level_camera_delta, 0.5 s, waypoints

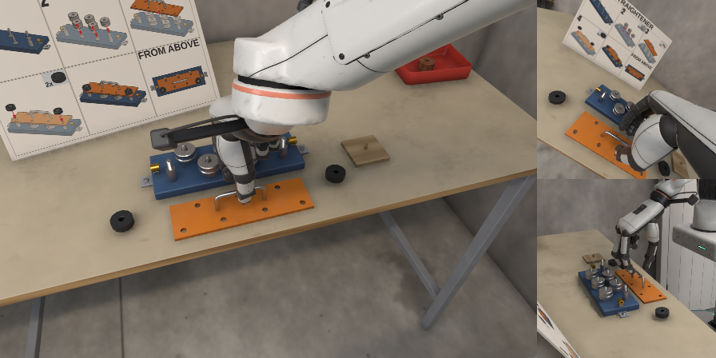R -47 443 426, 0 100 1, -28 -1 96, 30, tips 21 39 177, 34 90 178, 8 91 178, -14 57 94, -30 56 84. Camera 507, 0 72 70, 100 0 0

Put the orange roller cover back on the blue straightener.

R499512501500499500486t500513497i500493498m500494498r499500498l501500498
